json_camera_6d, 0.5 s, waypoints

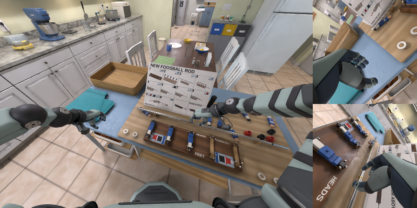R 222 104 578, -3 69 73, -91 -32 26, 21, tips 13 16 104, 12 63 105, 5 36 62, -8 33 55. L -297 103 550, 0 68 73, -33 69 -65, 38, tips 12 -14 104, 18 -65 105, 3 -65 105, -10 -65 102. Base. Camera 1413, 0 -68 -73
{"right": {"position": [0.222, 0.104, 0.578], "rotation": [-0.413, 0.652, -0.636, -0.910, -0.322, 0.261], "gripper": 0.021, "thumb": [0.013, 0.016, 0.104], "index": [0.012, 0.063, 0.105], "middle": [0.005, 0.036, 0.062], "ring": [-0.008, 0.033, 0.055]}, "left": {"position": [-0.297, 0.103, 0.550], "rotation": [0.946, 0.238, -0.221, -0.325, 0.689, -0.647], "gripper": 0.038, "thumb": [0.012, -0.014, 0.104], "index": [0.018, -0.065, 0.105], "middle": [0.003, -0.065, 0.105], "ring": [-0.010, -0.065, 0.102]}, "base": [0.000, 0.000, 0.000]}

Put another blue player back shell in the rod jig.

{"right": {"position": [0.410, 0.091, 0.645], "rotation": [-0.529, 0.768, -0.362, -0.837, -0.401, 0.373], "gripper": 0.022, "thumb": [0.013, 0.016, 0.104], "index": [0.012, 0.063, 0.105], "middle": [0.005, 0.037, 0.062], "ring": [-0.008, 0.034, 0.055]}, "left": {"position": [-0.296, 0.102, 0.551], "rotation": [0.946, 0.238, -0.221, -0.325, 0.689, -0.648], "gripper": 0.039, "thumb": [0.012, -0.014, 0.105], "index": [0.018, -0.065, 0.105], "middle": [0.003, -0.065, 0.105], "ring": [-0.010, -0.065, 0.102]}, "base": [0.000, 0.000, 0.000]}
